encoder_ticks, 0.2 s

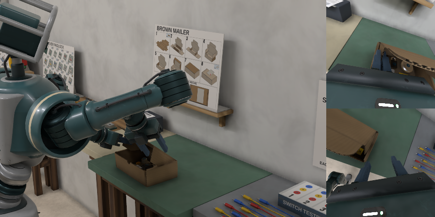R joints 118 42 -123 135 60 -67 64, 416 -147 155, 53 2 -85, 52 -80 31, 59. L joints 80 34 -116 127 0 -88 114, 471 99 100, 90 -4 -43, -1 -100 7, 3. Torso joints 374. Base. Camera -481 -1338 768, 59 75 -30, 78 -62 -2
3385,2525,645,3589,2730,1285,2772,59,2961,2434,732,3493,2050,1047,3348,3,374,0,0,2048

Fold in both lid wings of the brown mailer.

3434,2512,652,3494,2952,1312,2467,64,2961,2435,733,3491,2056,1050,3348,5,374,0,0,2048
